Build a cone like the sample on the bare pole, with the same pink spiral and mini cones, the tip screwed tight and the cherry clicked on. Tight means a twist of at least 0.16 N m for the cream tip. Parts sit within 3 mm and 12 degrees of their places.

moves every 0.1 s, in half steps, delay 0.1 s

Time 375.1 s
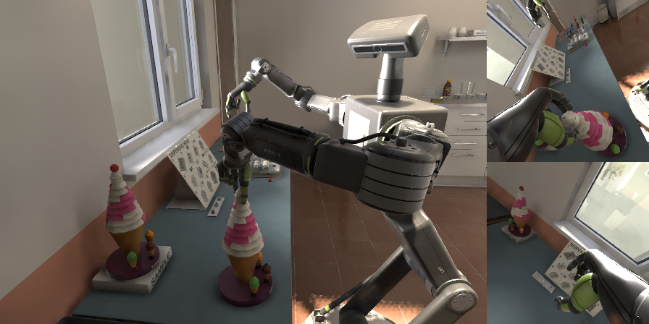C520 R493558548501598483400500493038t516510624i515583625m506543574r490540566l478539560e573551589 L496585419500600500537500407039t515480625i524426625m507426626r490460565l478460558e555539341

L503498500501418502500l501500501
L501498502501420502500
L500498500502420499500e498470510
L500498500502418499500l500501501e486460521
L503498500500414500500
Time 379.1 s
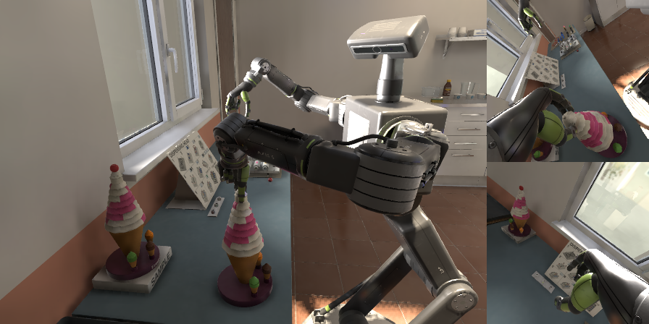C520 R493558548501599483400500493038t516510624i515583625m506543574r490540566l478539560e573551589 L496585419500600500488500401025t514473624i524433626m506433625r490458556l478458551e547542347

L504498499500602500500t501490497i499506498m500505498e432506569
L504498499500598500500
L504498499498584501500t502489497e452494565
L504498499498562501500t502486497i499506499
L506496498497532500500t502484496i499507498m500505498
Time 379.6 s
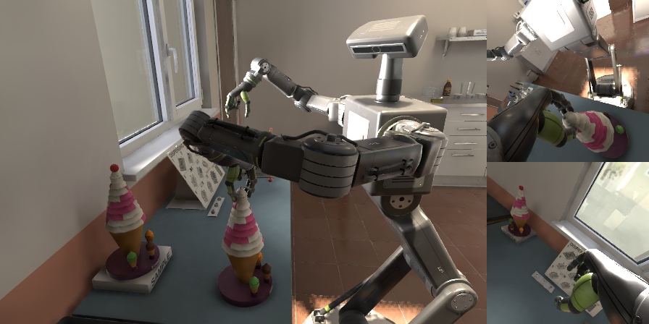C520 R493559549501598483400500493038t516510624i515583625m506543574r490540566l478539560e573551589 L496586419500600501422500437025t515474624i524434625m506434625r490457555l478458551e534543360

Lt501483496m500506498
Lm500505498
hold
L503498497500500500500t501484496
hold
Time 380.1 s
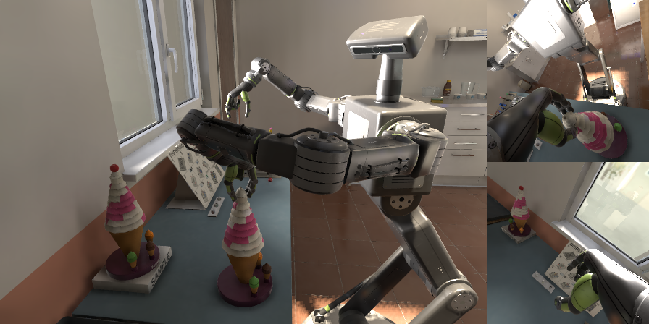C520 R493558548501598483400500492038t516510624i515583625m506543574r490540566l478539560e573551589 L496586419500600500417501444025t515474624i523434625m506434625r490457555l478458551e532543364

hold
hold
L503498497498496501500t501487497i499505499m500504499
L503496497498492501500t500496499i500502500m500501500
L505496496500484503500t500501500i500499500m500499500
L503498497501470502500t500503500i500497500m500497500
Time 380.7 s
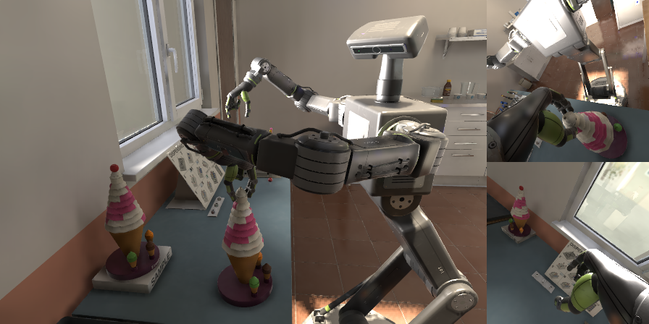C520 R493558549501598483400500493038t516510624i515583625m506543574r490540566l478539560e573551589 L496585419500600500419500441026t514475624i524434625m506434625r490457555l478458551e532543364

L503498497500442500500t501505500i500495500m500495500
L503498497500416500500t501505500i500494500m500494500r500502504l500501504e547496441
L502498496500402500500l500501503
L502498496500400500500t500501500r500502507l501502505
L502498499501400502500r500500504l501501502e562488444
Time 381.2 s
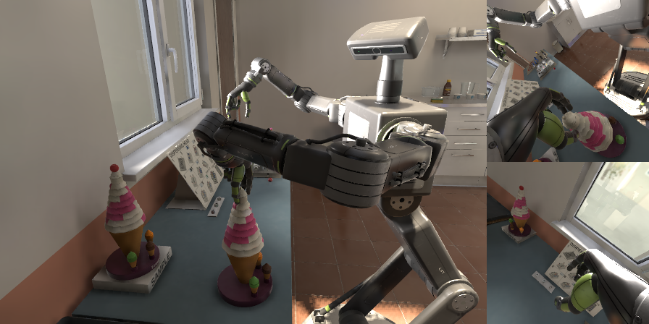C520 R493558548501598483400500492038t516510624i515583625m506543574r490540566l478539560e572552589 L496585419501600499474499403039t515481624i524427625m506427625r490459559l478459554e542543351

L502500499501402502500t500499500r500500502l501502503
L502498499501408502500r500500502l501501503e550476467
L503498500501414502500
L501498502501418502500r500500502e527470488
L501498502501418502500r500500502l500500501
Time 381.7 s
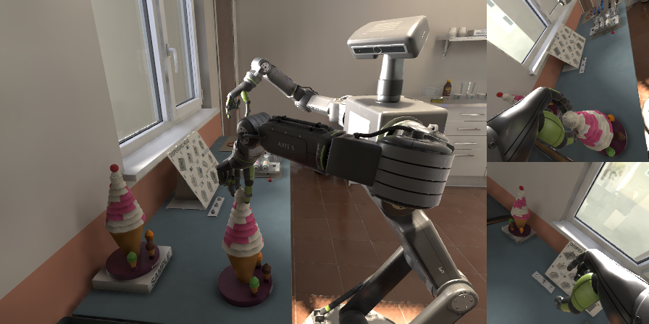C520 R493558548501598483400500493038t516510624i515583625m506543574r490540566l478539560e573552589 L496586419500600499563499422039t515480624i524427625m506427625r490459564l479461558e557536340

L503498500501420502500
L502498499503418500500r500501501e488462523
L500498500503414500500
L500496500500408500500l500499501
L500498500500404500500e448454566
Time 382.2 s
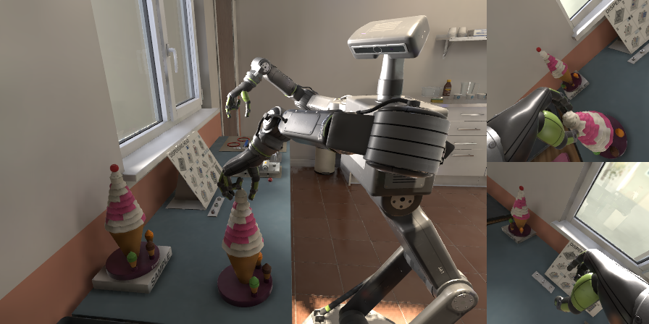C520 R493558548501599483400500493038t516510624i515583625m506543574r490540566l478539560e573551589 L496585419500600500600500492039t515480624i524427625m506427625r490460566l479461559e553526347

L501498502500402500500
L503498500500400500500
L504498499500400500500e446470588
L503498497500402497500
L503498497500420497500
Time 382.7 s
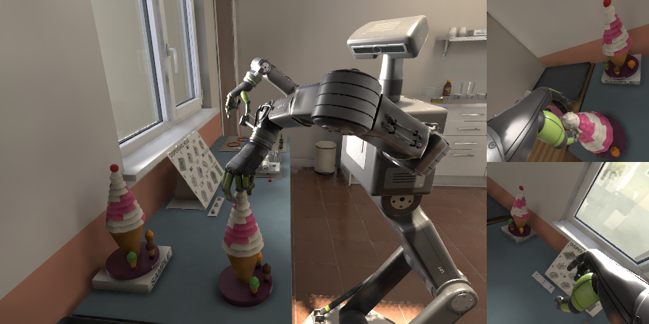C520 R493558549501598483400500493038t516510624i515583625m506543574r490540566l478539560e573551589 L496585419499600501566500575039t515480624i524427625m506427625r490460566l478461560e539517368

L504500499499444498500
L504500499499470498500
hold
hold
hold
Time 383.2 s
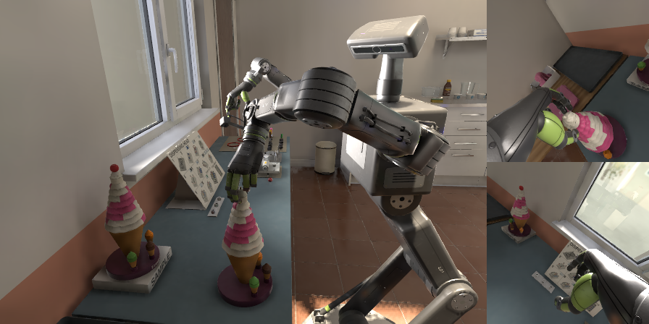C520 R493558548501598483400500492038t516510624i515583625m506543574r490540566l478539560e573551589 L496585419500600500544500590039t515480624i524427625m506427625r490460566l478461560e536518374

hold
hold
hold
L500500497
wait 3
L503498497500502500500t500490500i500509500m500509500
L503498497500504500500t500497500i500501500m500501500l501500499
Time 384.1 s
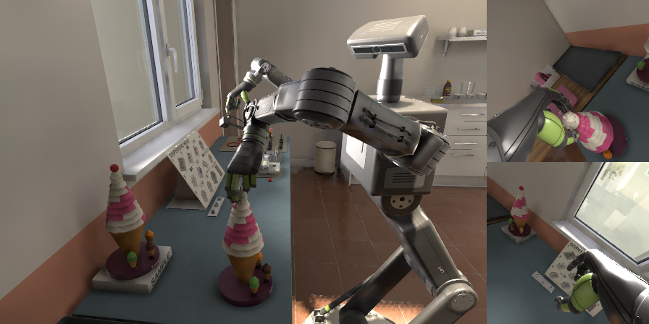C520 R493558549501598483400500493038t516510624i515583625m506543574r490540566l478539560e573551589 L496586419500600500544500590039t515480624i524427625m506427625r490460566l478461560e535518374

L503498497501508502500t501492498i500504499m500504499r500500498l501500498
L502498496501516502500t500501500i500505500m500505500r500500501l501500500
L502498496500534500500i500504500m500504500r500500501l500500501e515496477
L500498497500556500500i500504500m500499500
L502498499500578500500t500497500i500501500m500501500
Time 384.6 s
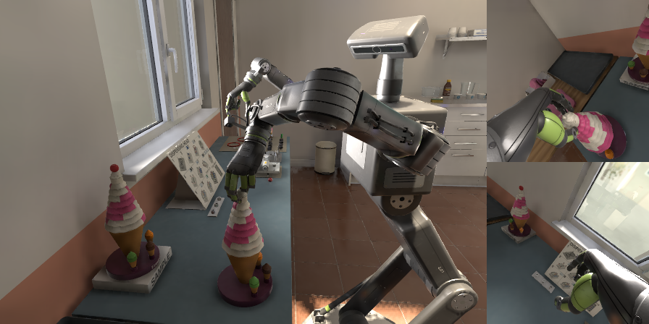C520 R493558549501598483400500492038t516510624i515583625m506543574r490540566l478539560e573552589 L496586419500600500562500578028t515476625i524434625m506433625r490460566l479461560e539518368

L503498497500594500500t500490498i499503499m500504499r500499498l500500498e546518421
L505498496500600500500t500485496i499505498m500507497r500500497
L503498497500602500500t500483496i499507498m500507498r500500497l501500497
L502498496501598502500i499509498m500508498r500500497e555542429
L502498496501594502500r500500497l501499497
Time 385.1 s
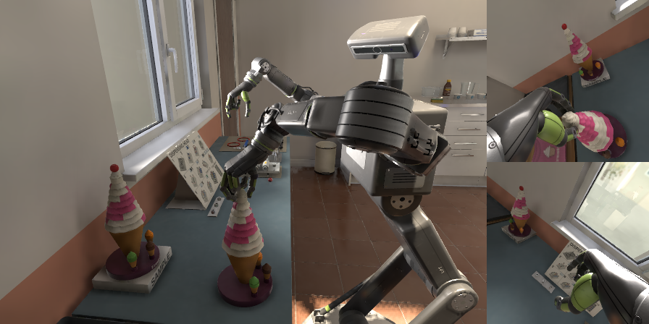C520 R493558548501598483400500492038t516510624i515583625m506543574r490540566l478539560e573551589 L496586420501600500600499500025t516474624i524434625m506434625r490460563l479461557e553526347

L503498497500588500500r500500497
L502498496500582500500r500500497l500500498
L502500496503580500500r500499497l500500498
L502498496503578500500
L502498496500578500500t499485496r500499498l500499498e483540501
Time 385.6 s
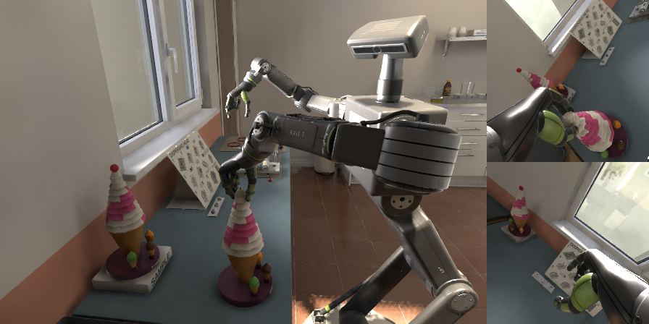C520 R493558549501598483400500493038t516510624i515583625m506543574r490540566l478539560e573551589 L496586420500600500574500433025t516474624i524434625m506434626r490460559l479460554e558533340

L502500496499582498500
L502498496500588497500
L502498496502594499500m500508497r500499499l500499499
L502498496502600499500
L502498496499602498500e433506563
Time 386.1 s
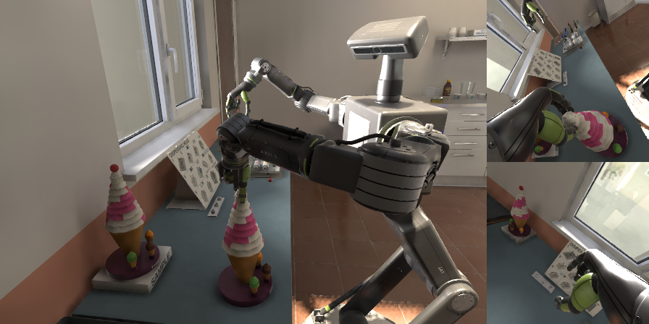C520 R493558549501598483400500493038t516510624i515583625m506543574r490540566l478539560e572552589 L496586419499600500504500400025t516474624i524434626m506434626r490459557l478459552e550542344

L502498496499604498500r499499499l500500499
L502498496499596498500
L502498496499580498500e452498565
L503498497499556498500
L503498497500528500500
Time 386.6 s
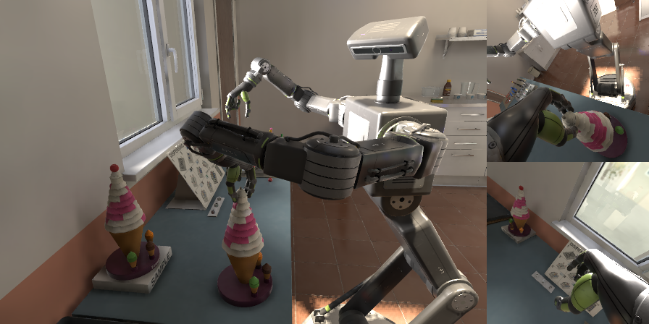C520 R493558549501598483400500493038t516510624i515583625m506543574r490540566l478539560e572552589 L496586419500600500424500434025t516473624i524434626m506434626r490457556l478458551e534543361

Lt499488497i499508498m500507497
Lt499491497i499507498m500506497
hold
Lt500494499i499504499m500503499
L500498497500496500500t500499500i500500501m500500501
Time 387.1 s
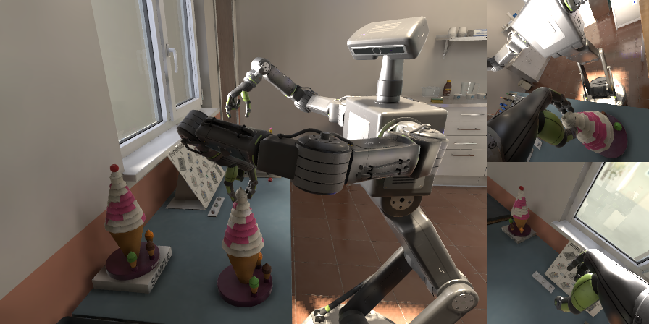C520 R493558548501598483400500492038t516510624i515583625m506543574r490540566l478539560e572552589 L496586419500600501417500444025t515475624i524435625m506434625r490457556l478458551e532543364

L500498497500490500500t500501500i500498500m500498500
L502498499500480500500t500503500i500496500m500496500
L502498499500460500500t500506500i500493499m500493499r500501502l500501501
L503498497500432500500m500494500r500501504l501501504e536498450
L505498496500410500500t500502500m500497500l501503504
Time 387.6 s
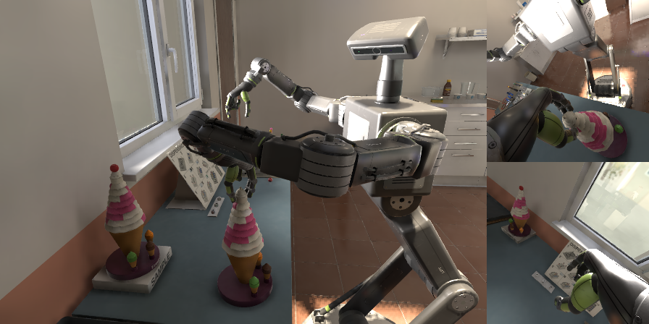C520 R493558549501598483400500493038t516510624i515583625m506543574r490540566l478539560e572552589 L496586419500600500428500430034t515478624i524430626m506429625r490458556l478459551e535544360

L505498496501402502500i500499500r500501506l501501505
L504498499501402502500e563488441
L503496500501402502500r500501505l500500503
L501498502503404500500r500500502
L501498502503410500500r500500502l500500502e544476472
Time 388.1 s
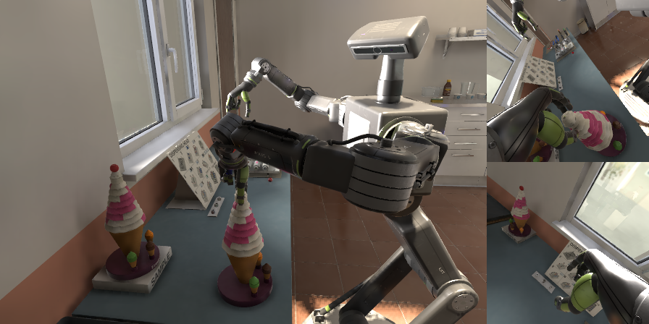C520 R493558548501598483400500493038t516510624i515583625m506543574r490540566l478539560e573552589 L496586419500600499519499402039t515480624i524426625m506426625r490460565l478461558e553541342

L502498499501416502500
L502496499501420502500l501500501e522464495
L503498500502420499500
L501496502500420500500
L500498500500418500500e482462525
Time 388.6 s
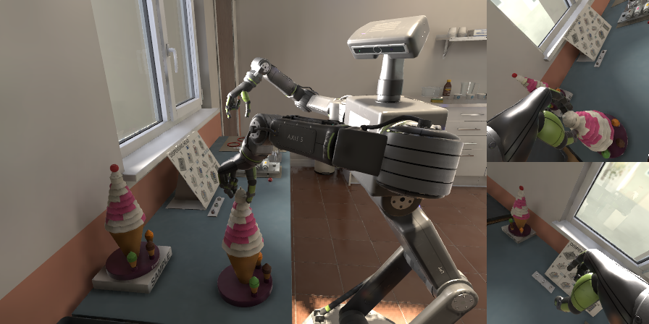C520 R493558548501598483400500493038t516510624i515583625m506543574r490540566l478539560e573552589 L496586419501600500583499444039t515480624i524426625m506426625r490459566l479461559e557532341

L500498500501416502500
L501498502501410502500
L503498500500402500500e445458568
L502498499500400500500
L502498499500400500500e443464585
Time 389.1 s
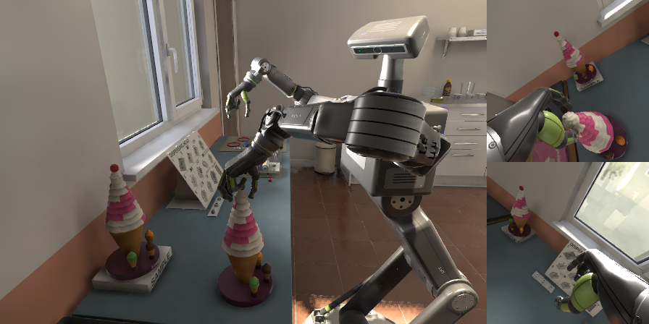C520 R493558548501599483400500493038t516510624i515583625m506543574r490540566l478539560e572552589 L496586419500600500597500525039t515480624i524426625m506426625r490459566l479461559e546521356

L503498500502402499500
L503498500500406497500
L504500499500426497500e468494562
L503500497499452498500
L503498497499478498500
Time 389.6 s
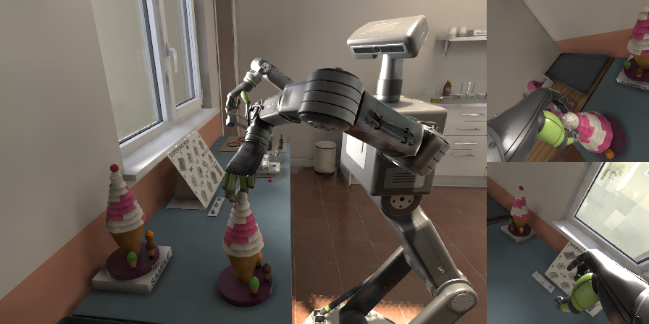C520 R493559549501598483400500493038t516510624i515583625m506543574r490540566l478539560e572552589 L496586420499600500549500587039t515480624i524426625m506426625r490459566l479461559e536517373

hold
hold
L503500497500500500500
hold
L502498499
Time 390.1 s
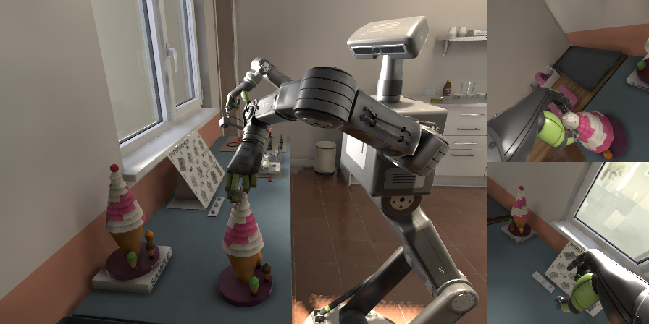C520 R493558548501598483400500492038t516510624i515583625m506543574r490540566l478539560e572552589 L496586419500600500544500590039t515480624i524426625m506426625r490459566l479461559e536517374

Lt500493500i500507500m500507500
L503498497500502500500t500489500i500512500m500512500
L503498497501506502500t500498500i500501500m500501500
L503498497501510502500t500494498i499501499m500502498r500500499l500500499
L503498497500516500500t501487496i499503498m500505497r500500497l500500497
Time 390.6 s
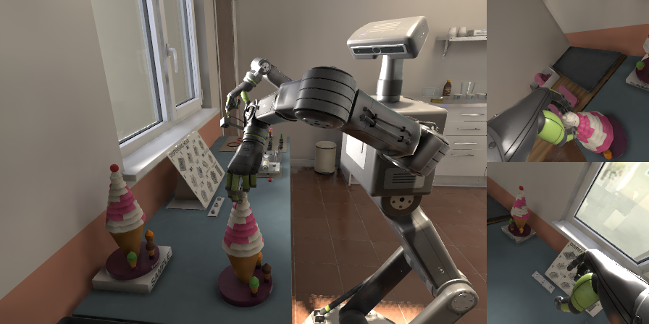C520 R493558549501598483400500493038t516510624i515583625m506543574r490540566l478539560e572552589 L496586419500600500547500588029t515475625i524432625m506431626r490459566l479461559e536517373

L500498497500536500500t501485496i499506499m500507498l501500497
L500498497500558500500r500500497
L502498496500580500500i499505499m500506498r500500497l501499498e535508438
L501498494500596500500t500486497m500507498l500500498
L502498496500600500500m500506498r500500497l500500498
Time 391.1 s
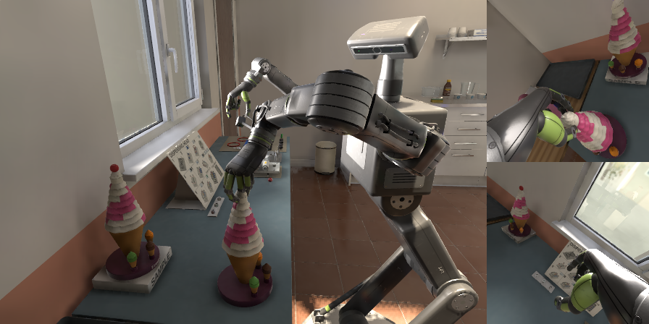C520 R493558549501598483400500492038t516510624i515583625m506543574r490540566l478539560e572551589 L496586420500600500585500553025t516473624i523434625m506433625r490460562l479460555e544520359

L500498497500600500500l500500498e556536420
L500498497501598502500r500499497l500499498
L502498496501594502500
L500498497500588500500
L500498497500582500500t499486496i500505499r500499498l500499498e522524477
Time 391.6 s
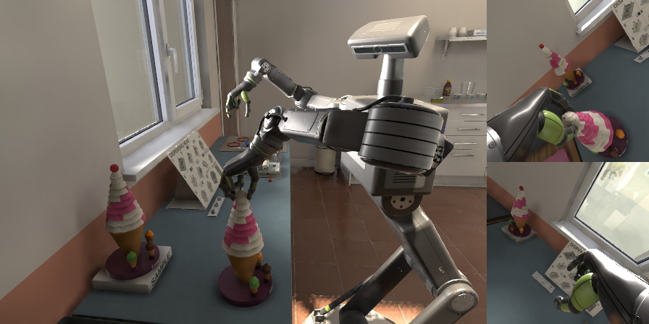C520 R493558548501598483400500493038t516510624i515583625m506543574r490540566l478539560e573552589 L497586420500600499593499464024t517472624i523434625m506433625r490459558l478460553e556530342

L500498497503580500500
L499498498503578500500
L499498498502578499500t498486496r500499499e478546502
L500498497502582499500
L500498497502590499500
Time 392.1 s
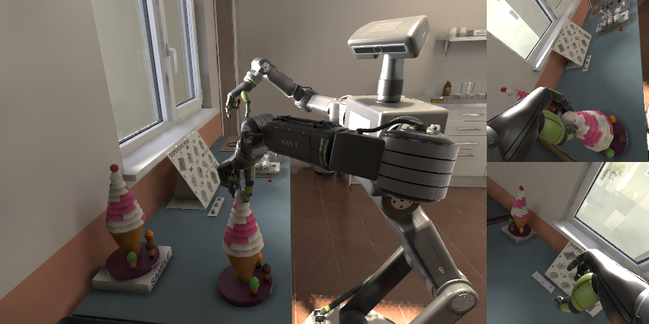C520 R493558548501599483400500493038t516510624i515583625m506543574r490540566l478539560e572552589 L496586419500600499544499410024t517472624i524434625m506433625r490458556l478459551e554540341

L502498499500596500500
L500498500500598500500
L500498500502602499500e433510563
L503498500500604497500
L503498500499594498500
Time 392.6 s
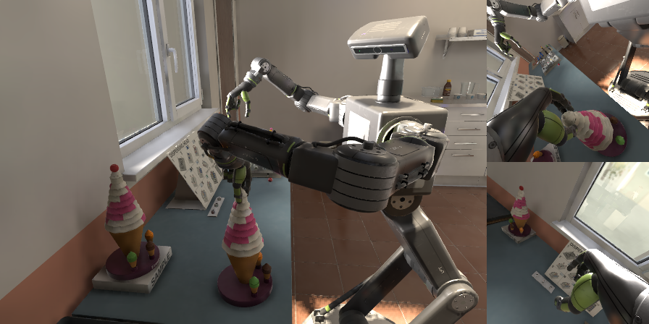C520 R493558548501599483400500493038t516510624i515583625m506543574r490540566l478539560e572552589 L496586419499600500464500407024t516472624i524433625m506432625r490457556l478459551e542543351

L503498500499578498500e454496564
L503498500499554498500
L504498502499526498500
Lt498488497m500507498
hold
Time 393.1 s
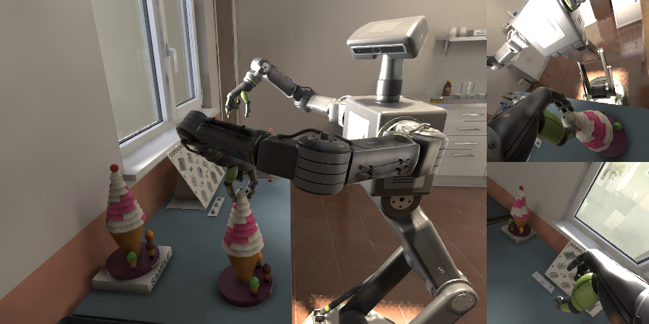C520 R493558549501598483400500493038t516510624i515583625m506543574r490540566l478539560e573552589 L496586419500600500417500444024t516472624i524433625m506432625r490457556l478459551e532543364

hold
L503498500500496500500t499493498i499502499m500503499
L503498500500492500500t500499500i500499500m500499500
L504498499500484500500t500502500i500497500m500498500
L503498500500472500500t500504500i500496500m500496500
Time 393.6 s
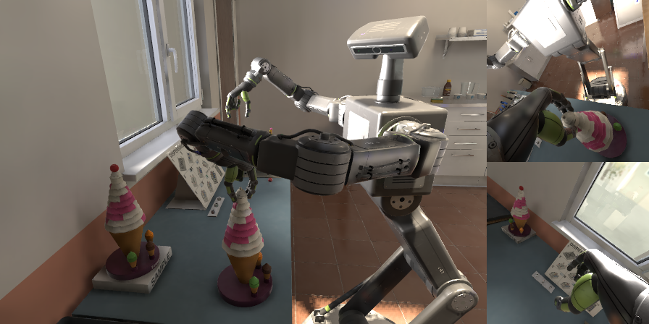C520 R493558548501598483400500493038t516510624i515583625m506543574r490540566l478539560e573552589 L496586419500600500419500441027t515474624i524433625m507431625r490457556l478459551e533543363

L502498499500444500500t500505500i500494500m500495500r500501502l500501501
L503498497500416500500t500505500i500496500m500497500r500503503l501502505e546498439
L505498496501404502500t500503500r500502506l500501504
L505498496501400502500r500501504l500501503e563492435
L502500496503400500500r500500503l500501504
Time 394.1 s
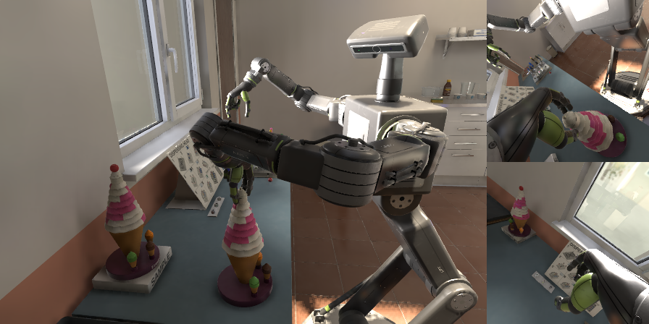C520 R493558548501598483400500492038t516510624i515583625m506543574r490540566l478539560e573551589 L496586419500600499474499403038t515480624i524427625m507427625r490460561l478460555e546543348

L502496499503402500500r500500502l501501504e559484455
L500498500501408502500r500500502e547470472
L501498502501414502500r500500502
L503498500501418502500r500500502l500500501
L502496499501420502500r500500502e513470500
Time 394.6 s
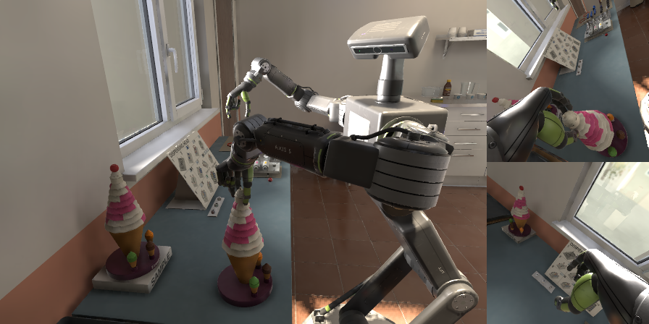C520 R493558548501598483400500493038t516510624i515583625m506543574r490540566l478539560e572552589 L496586419500600500558500418038t515480624i524427625m507427625r490460564l479461559e557537340

L502498499502420499500
L501498502502420499500e486460521
L500498500500418500500
L500496500500412500500
L503498500501404502500e450458562
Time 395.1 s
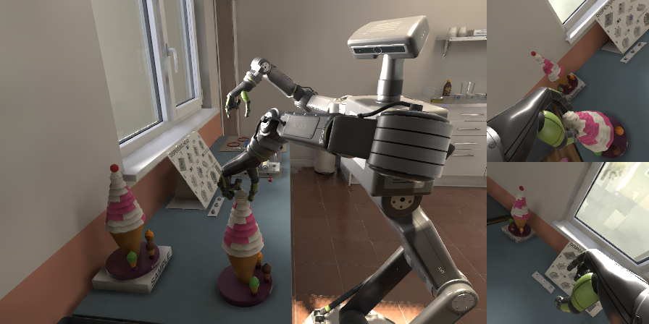C520 R493558548501598483400500493038t516510624i515583625m506543574r490540566l478539560e572552589 L496586419500600500596500473038t515480624i524427625m507427625r490460566l479461560e555529344

L503498500500402500500
L502498499500402500500
L502498499500400500500e446470588
L502498499500400497500
L503498500500418497500
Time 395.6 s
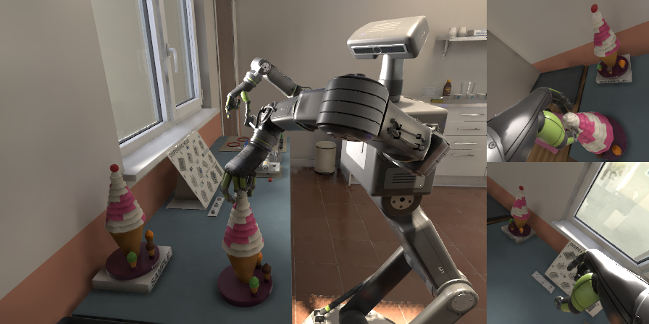C520 R493558549501599483400500493038t516510624i515583625m506543574r490540566l478539560e572552589 L496586419499600501580500560038t515480624i524427625m507427625r490460566l479461560e541519363

L504500499499442498500
L505500496499468498500
hold
L504498499502498499500
hold
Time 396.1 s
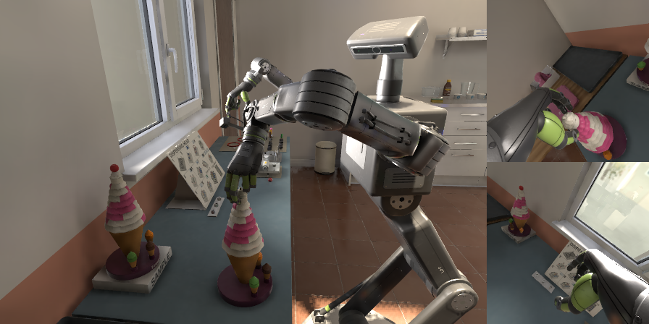C520 R493558548501598483400500492038t516510624i515583625m506543574r490540566l478539560e572552589 L496586419500600500544500590038t515480624i524427625m507427625r490460566l479461560e535518373

L502498499500500500500t500498500i500501500m500502500
L502500499500502500500t500489500i500511500m500511500
L502500499500504500500
L502498496500508500500t500496499i499501500m500501499
L503498497500512500500t501492497i499499499m499501498r500499498l500499498
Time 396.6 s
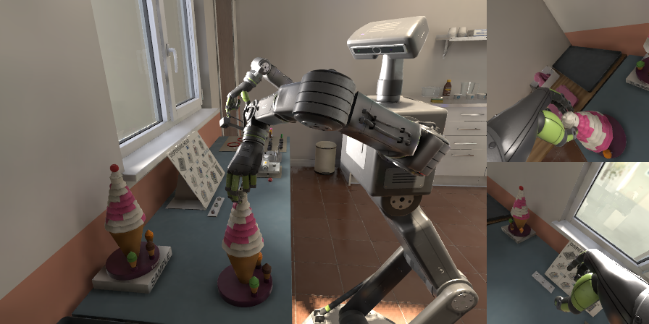C520 R493558549501598483400500493038t516510624i515583625m506543574r490540566l478539560e573552589 L496586419500600500546500589027t515475625i524434625m507433626r490460566l479461560e536518373

L503498497500528500500t501485496i499502499m499504498r500500497l501500497e512494483
L502498496501550502500i499505499m500506498l501499497
L501498494501572502500t500486497i499506499m500507498r500500497l501499497
L501498494500590500500i499506499m500507498r500500497e543516426
L501498494498600501500t499485496r500500497l500500498
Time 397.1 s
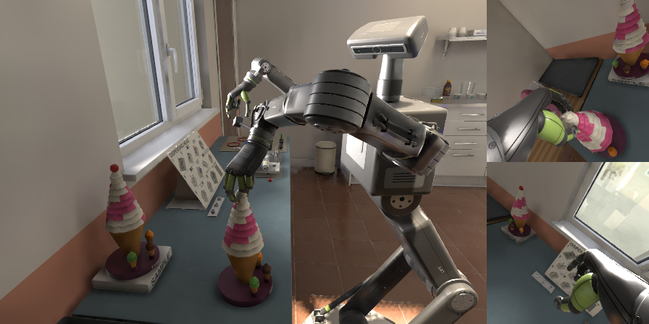C520 R493558549501598483400500493038t516510624i515583625m506543574r490540566l478539560e572552589 L496586420501600500580499559026t516474624i523433625m506433625r490460562l479460556e543520361

L500498497500604503500r500500497l500500498
L500498497501600502500l500500498e557540425
L502498496500596500500r500499498l500499498
L500498497498592501500
L500498497501584502500
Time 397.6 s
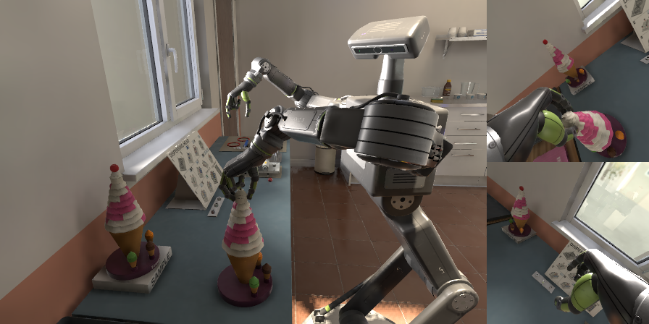C520 R493558548501598483400500493038t516510624i515583625m506543574r490540566l478539560e572552589 L497586420501600499596499471025t516473624i523433625m506433625r491459558l479459552e556530343

L500498497501580502500t498485496r499499499l500499499e516528479
L500498497501580502500
L500498497501580502500e487542497
L500498497502580499500t498485496r500499499
L500498497502586499500
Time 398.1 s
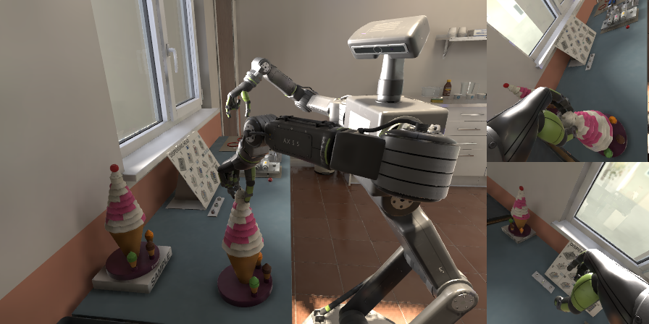C520 R493558548501598483400500493038t516510624i515583625m506543574r490540566l478539560e572552589 L497586419500600499556499417025t516473624i523433625m506433625r490458557l478458551e557537340

L500498497500594500500
L500498497500598500500
L500498500502602499500
L500498500502604499500e434508567
L503498500500600500500
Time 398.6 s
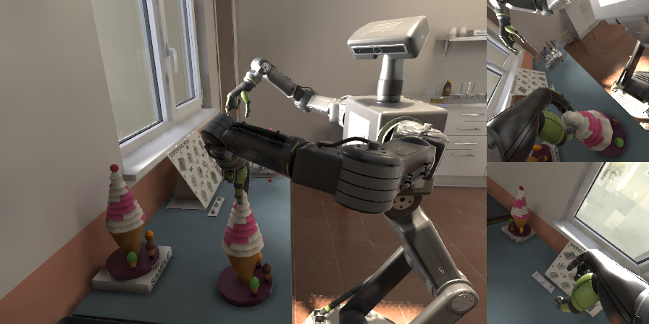C520 R493558548501599483400500493038t516510624i515583625m506543574r490540566l478539560e572552589 L496586419500600500471500404025t516473624i523433625m506432625r490458556l478458551e543544350

L503498500500586500500t497487496i500507498r500499499
L503498500500566500500e463498553
L503498500500536500500
hold
hold
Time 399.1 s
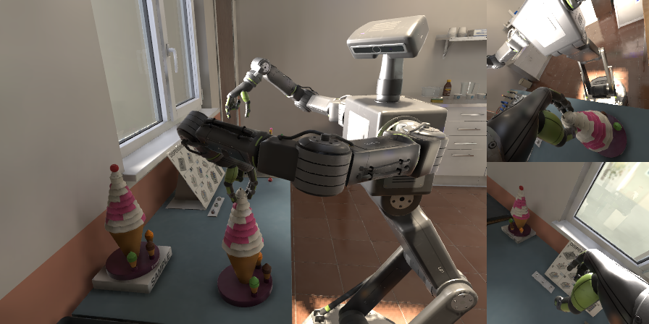C520 R493558549501598483400500493038t516510624i515583625m506543574r490540566l478539560e573551589 L496586419500600500418500443025t514473624i524434625m506432625r490457556l478458551e532544363

hold
L503496500500498500500t500490497i499503499m500505498
L503496500500494500500t500497500i500501500m500502500
L503496500500486500500t500501500i500499500m500499500
L503498500500472500500t500503500i500497500m500497500
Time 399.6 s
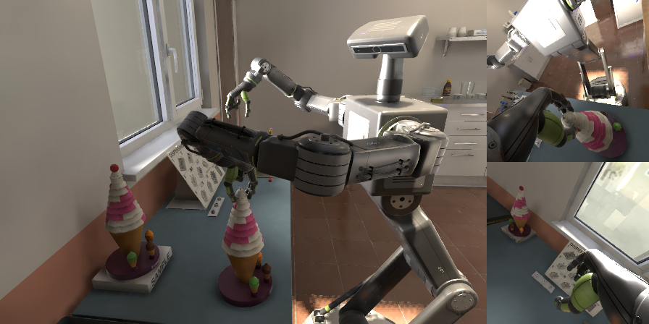C520 R493558548501598483400500493038t516510624i515583625m506543574r490540566l478539560e573551589 L496586419500600500418500442026t514474624i524433625m506432625r490457556l478458551e533544363

L503498500500440500500t500504500i500495500m500495500e530500457
L503498497500410500500
L503498495500398500500t500502500r500500501e564492430
L503498495501394502500t501502500i500499500r500501502l500500503
L503498497501396502500i500499500r500502506l501502505
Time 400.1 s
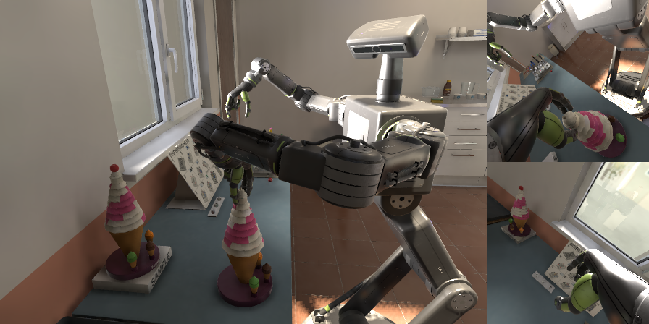C520 R493558548501598483400500493038t516510624i515583625m506543574r490540566l478539560e573552589 L496586419500600499478499402036t514479624i524428625m506427625r490457556l478458551e546543347

L500496500503400500500i500499500r500501504l500501503e559482455
L500498500503408500500r500503504l500502505e545466473
L501498502501416502500i500499500r500502504l500501504
L503500500501420502500l501501503
L503498500501422502500
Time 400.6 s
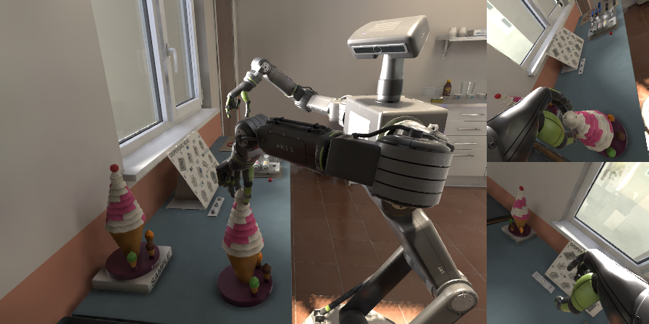C520 R493558548501598483400500493038t516510624i515583625m506543574r490540566l478539560e573552589 L496586419500600500561500421038t515480624i524427625m506427625r490461564l478461559e558536340

L502498499500422500500r500499501l500500501e495470512
L502498499500418500500r500499501e483458524
L500496500500412500500r500499501
L500496500501408502500r500500501
L501498502501402502500e446456570
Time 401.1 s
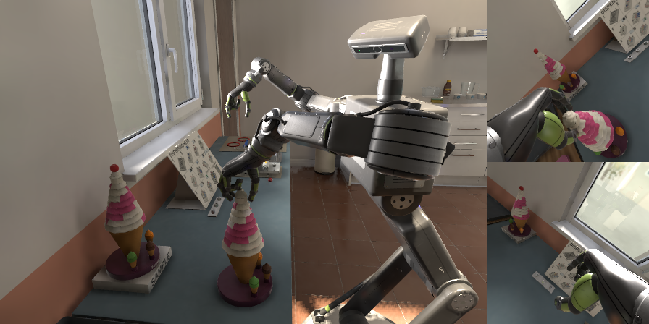C520 R493558548501599483400500492038t516510624i515583625m506543574r490540566l478539560e573551589 L496586419500600500599500487038t515480624i524426625m506427625r490460565l478461560e552526347

L503498500502396499500
L502498499500392497500
L502498499499402498500e447474587
L503500500499426498500
L504498499500454500500
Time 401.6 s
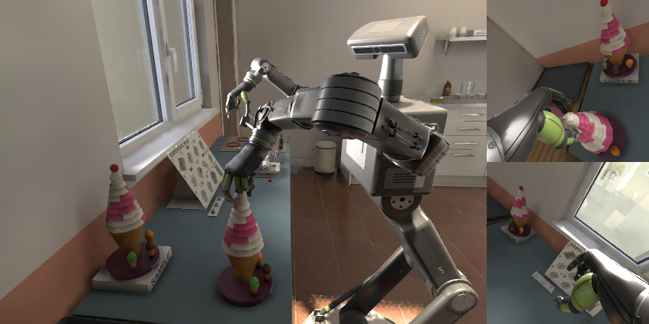C520 R493558549501598483400500493038t516510624i515583625m506543574r490540566l478539560e572552589 L496586419500600500570500571038t515480624i524426625m506427625r490460566l478461560e539518368

L505498496500478500500
hold
hold
hold
L502500499499504498500t500495500i500504500m500505500
